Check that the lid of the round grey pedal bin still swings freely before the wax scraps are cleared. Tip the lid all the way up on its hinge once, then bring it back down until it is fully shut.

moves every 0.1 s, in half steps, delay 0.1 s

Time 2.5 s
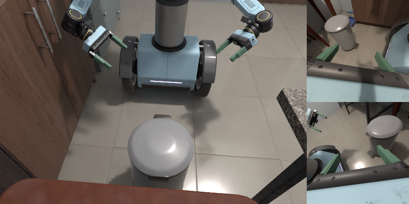C549 R465635427578552466455510411110e426603520 L577646445425552459474535590110e595604538

hold
R500506500 L500506500
R500520500e500518500 L500520500e500518500
R500534500e500536500 L500534500e500536500
R500538500e498544500 L500538500e500544502
R500530500e498536500 L500532500e500536502
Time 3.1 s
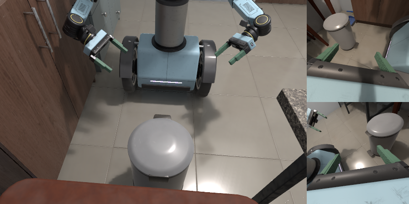C549 R465642427578552466455510411110e426609520 L577652445425552459474535590110e595611538

R500518500e500520500 L500518500e500518500
hold
R500500500
hold
hold
R506506494501500510500
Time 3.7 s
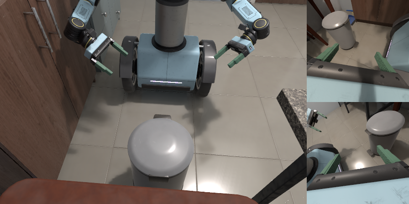C549 R465644427578552466455510411110e426611520 L577654445425552459474535590110e595613538

R511512485503498522500
R518516475506496536500
R524518464505494548500
R529518458501492552500
R533518454499490552500
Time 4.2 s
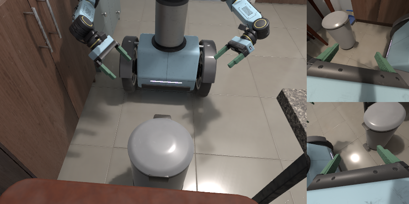C549 R470647420560574471456500410110e426611508 L577654445425552459475535590110e595613538

R537518451495486550500
R540516445489484549500
R544516439481482545500
R546516433473482540500
R545520431466482532500
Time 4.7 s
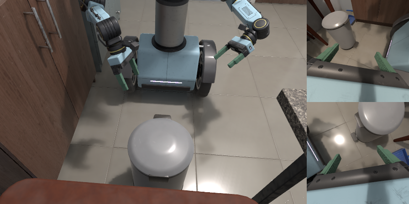C549 R481652406527591468475474407110e436611489 L577654445425552459474535590110e595613538

R545524429460484527500
R540524433455488519500
R532522442457492511500
R521520456466494504500
R512516473476496502500e510504503
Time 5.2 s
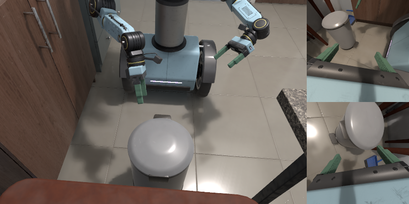C549 R491658388515578439493439421110e446613486 L577654445425552459474535590110e595613538

R505508488
R500502498496500500500
R500500500
hold
R500504498
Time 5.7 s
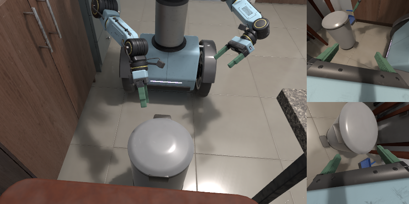C549 R492660386515573433494433426110e446613486 L577654445425552459474535590110e595613538

R499518486
R500534470500500498500
R505544460
R511548457
R512540463
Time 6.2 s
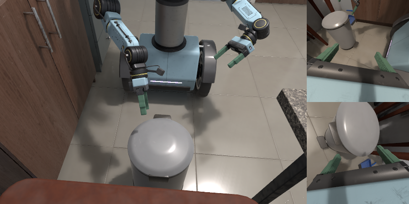C549 R493667379516573433494433426110e453611479 L577654445425552459474535590110e595613538

R510528473
R511516485
R514508493
R512502497
R508500501500502500500
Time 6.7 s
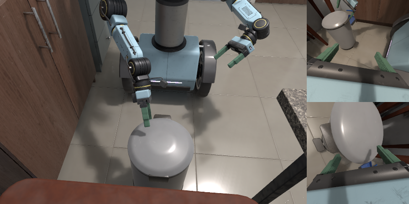C549 R496673374516573433494433426110e459609475 L577654445425552459474535590110e595613538

R506500506500504500500
R507500508500504500500
R509500507500506500500
R513500511500508500500
R517498517500512498500
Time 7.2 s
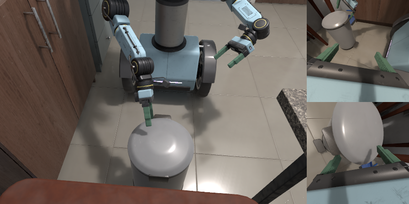C549 R497673375513573432491433426110e461610477 L577654445425552459474535590110e595613538

R517498517500514498500
R521498519500514498500e521508517
R521498521500516498500
R521500521500516498500
R521500521502516498500
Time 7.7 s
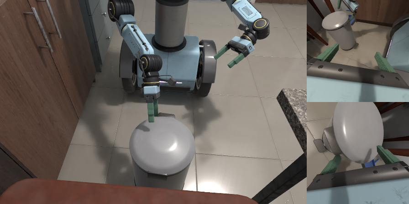C549 R501673380504572431482433428110e468613482 L577654445425552459474535590110e595613538

R521498517500514498500
R521498515500514498500
R515498511500510498500
R513498507500508498500
R510498505
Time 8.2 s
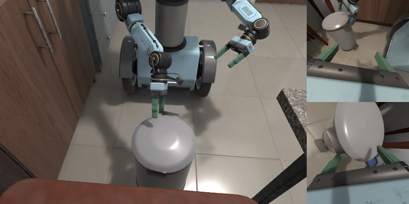C549 R505673384496572431474433431110e474613485 L577654445425552459474535590110e595613538

R508498503500504498500
hold
hold
hold
R490498503
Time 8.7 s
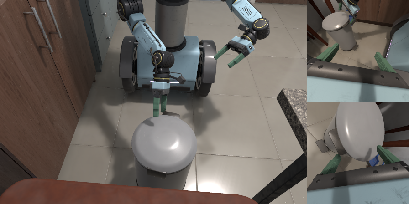C549 R506673384495573431472433431110e475613485 L577654445425552459474535590110e595613538

R480496503
R476500494
R481502481
R491500479
R499498482
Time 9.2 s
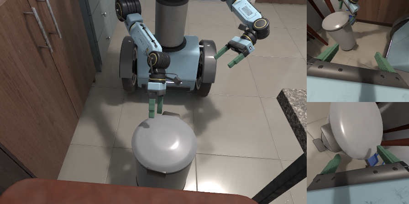C549 R502673382495572431472433432110e472613484 L577654445425552459474535590110e595613538

R509500489
R514500495
R518500503
R524500506
R527500508
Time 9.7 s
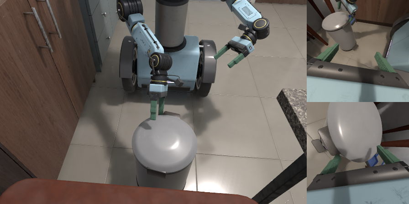C549 R505673381494573431472433431110e475612482 L577654445425552459474535590110e595613538

R525500510
R523500509e504500500
R520498507e504500498
R512498503
R510498501
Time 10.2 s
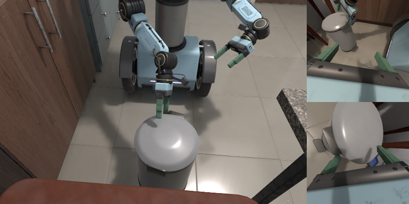C549 R509673382494572431472433431110e477612482 L577654445425552459474535590110e595613538

hold
R506498500
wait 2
R508498499
R514498501
R516498501
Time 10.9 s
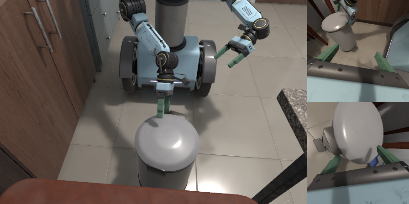C549 R511673383494573432472433431110e478611482 L577654445425552459474535590110e595613538

R516498501
R512498501
R510498503
R505494512
R505492522
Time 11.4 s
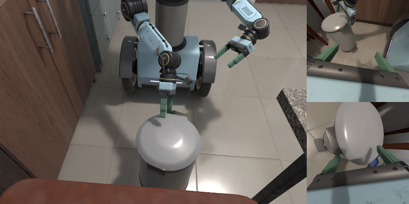C549 R513672384495572431472433431110e479612483 L577654445425552459474535590110e595613538

R514492529
R522496529
R526498522500498498500
R519500517498498496500
R513500507498498494500
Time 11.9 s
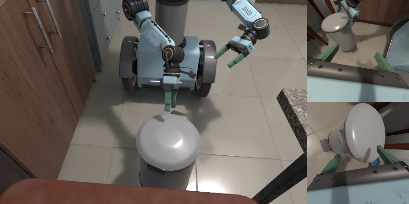C549 R518671390497572431471433432110e480614489 L577654445425552459474535590110e595613538

R508502501
R504500498500498498500
R502500498
hold
hold
R500522476500502500500
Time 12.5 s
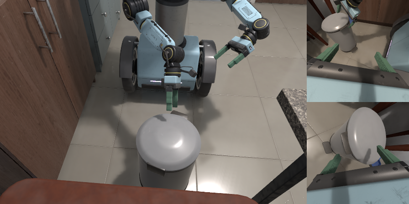C549 R519671390499572430471433431110e480614489 L577654445425552459474535590110e595613538

R499542454
R499538454 L500500500
R498522470
R499504482
R497488490
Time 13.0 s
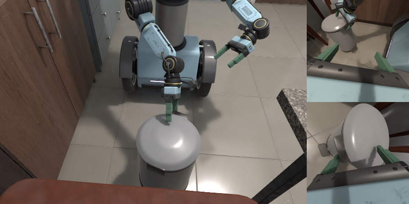C549 R519679381498572430470433432110e485607477 L577654445425552459474535590110e595613538

R498474496498500500500
R498466498
R500450498496498500500e481514515
R498434494496498500500e477514516
R495420488494498500500e479512511
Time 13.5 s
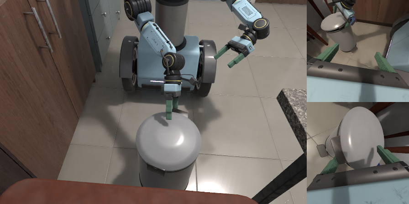C549 R519669380499570429471432433110e481610481 L577654445425552459474535590110e595613538

R493410480494498498500
R488402473492496499500
R486400465492496501500
R481402455492498501500e482486469
R476406445490498501488
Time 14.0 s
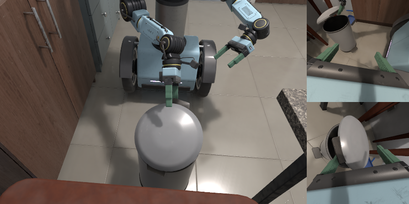C549 R516645374502567426473429435110e477610478 L577654445425551459474535590110e595613538

R474414440490496501500
R472424436492496499482
R469434432492496499500
R469442430490496501483e480464447
R467456426490496501500e478460447
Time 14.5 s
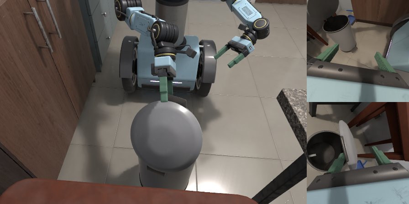C549 R509624357505561421474424440076e473602465 L577654445425552459474535590110e595613538

R467468422492496501486
R467486424492496501500
R469496430492496499500
R472504438494496498500
R476504445496498500500
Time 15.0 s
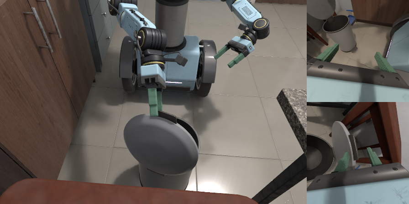C549 R500618337508555417476420445055e471589452 L577654445425552459474535590110e595613538

R481506457496498500500
R486506467
R490506477498498500500
R495502482
R495502488
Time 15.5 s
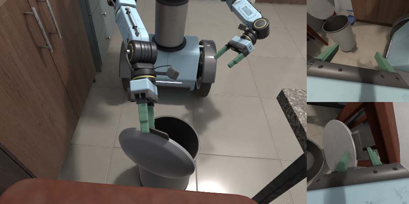C549 R496620328509552415477418447055e473577445 L577654445425552459474535590110e595613538

R496500494
R498502498
hold
hold
hold
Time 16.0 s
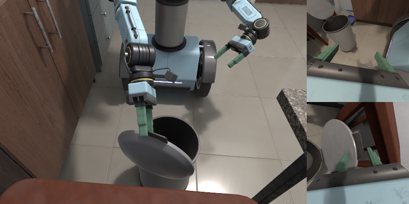C549 R495620326509552415477418447055e474575444 L577654445425552459474535590110e595613538

R502504504
R505510512500500500497
R512510525
R516500535502502500495
R523498551504504500500e487560539
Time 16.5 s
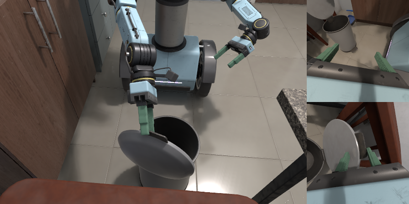C549 R497621330509552415477418447049e472584449 L577654445425552459474535590110e595613538

R526500562506504502497e489560545
R531504572506502502500e495560550
R533510578508502499500e503558552
R535522580508504499500e510552553
R535536578506504500500
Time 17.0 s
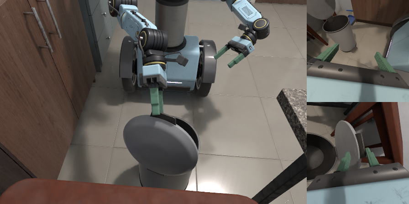C549 R505621348507557418475422443046e471600462 L577654445425551459474535590110e595613538

R533548574508504501500
R531558570510504501521
R528556562508504499500
R524556555508504499537e513522539
R521564549508504501500e510516531
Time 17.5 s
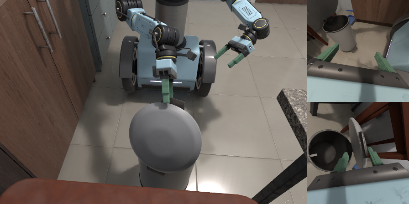C549 R513635367503562422473425439073e476609476 L577654445425552459474535590110e595613538

R521574545508504501529
R519582539508504501500
R514588531508504499507
R510588525508502499500
R509582521506502500500e512498499
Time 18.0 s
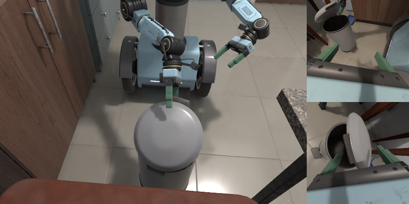C549 R517656377500568427471430435110e480611482 L577654445425552459474535590110e595613538

R507568516504502502500
R503552508504502502500
R502538504
R502526502502500500500
R500518502
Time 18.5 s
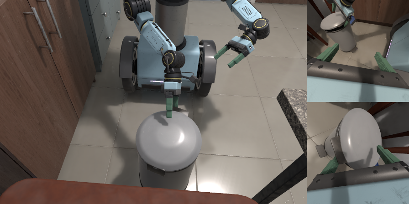C549 R519671380499570429471432433110e483609480 L577654445425552459474535590110e595613538

R500512500502500500500
R500510500
R500506500
R500506500
R500506500
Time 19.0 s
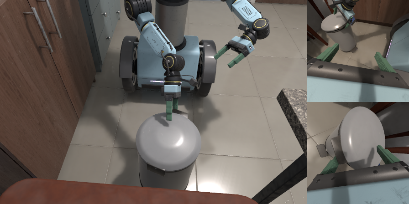C549 R519674381499571430471432432110e484608479 L577654445425552459474535590110e595613538

R500508500
R500506500
R500506500502502500500
R500506500
R500508498500500500500
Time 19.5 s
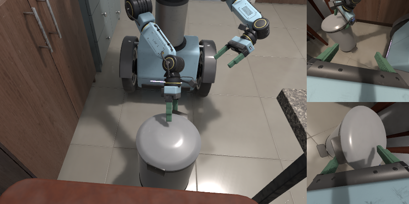C549 R519676381498572430470433432110e485607478 L577654445425552459474535590110e595613538

R500508498
R500508500
R500508500
hold
hold
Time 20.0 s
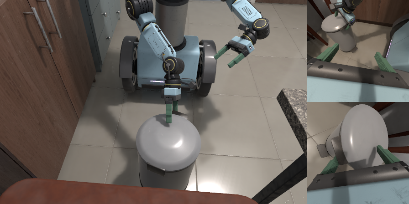C549 R519678380498571430471433432110e485606476 L577654445425552459474535590110e595613538

hold
R501486516
R502468534
R501446552e473540570
R502426560e473538574
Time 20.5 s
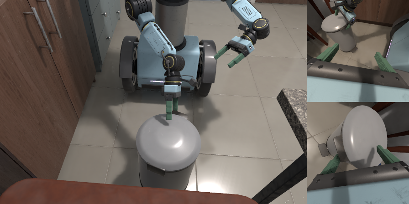C549 R519673385498572430470433432110e482612486 L577654445425552459474535590110e595613538

R502420560e481530569
R500424554e488520555
R499442540
R500464526
R501482512
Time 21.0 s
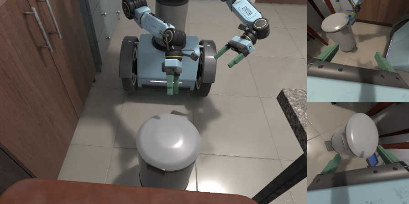C549 R519655399498571430471433432110e479617499 L577654445425552459475535590110e595613538

hold
hold
hold
hold
hold
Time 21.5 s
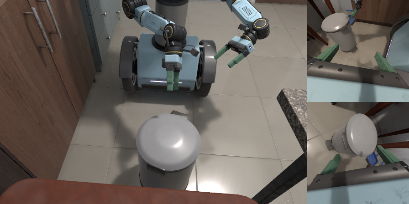C549 R519654400498571430471433432110e479617500 L577654445425552459474535590110e595613538

hold
hold
hold
hold
hold
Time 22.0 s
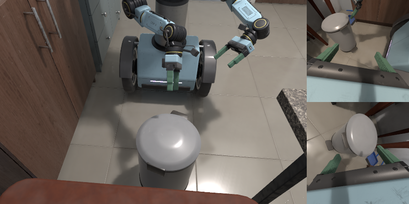C549 R519654400498571430471433432110e479617500 L577654445425552459474535590110e595613538

done
